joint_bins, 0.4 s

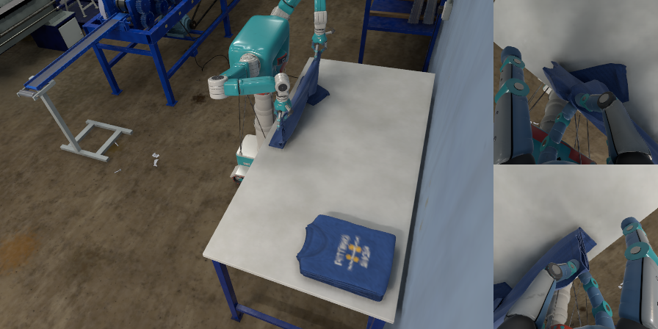R joints 101 118 -93 123 -72 89 26, 299 -480 211, 0 1 -100, -100 2 0, 1, tips 0 -2 123, 76 0 122, 0 12 123, -75 0 122. L joints 143 52 -122 128 -50 53 71, 320 144 210, -1 1 -100, 100 -2 -1, 1, tips 0 8 121, 85 0 118, 0 -7 120, -75 0 122. Torso joints 397. Base. Camera 766 -1801 1425, -32 60 -74, 92 37 -11

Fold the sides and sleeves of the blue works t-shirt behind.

120 113 123 118 124 119 128 0 128 128 128 128 128 128 128 128 128 128 128 128 115 122 126 115 125 126 120 0 128 128 128 128 128 128 128 128 128 128 128 128 128 128 128 128
